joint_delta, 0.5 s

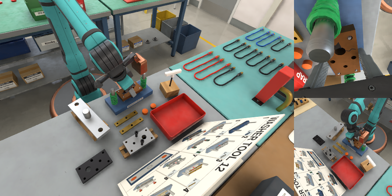R joints -8 -16 122 22 75 -96, 470 138 57, -5 35 -93, -99 -14 0, 56. Camera 892 -63 575, -51 37 -77, 52 85 6

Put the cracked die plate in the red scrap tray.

R502498487500515504490
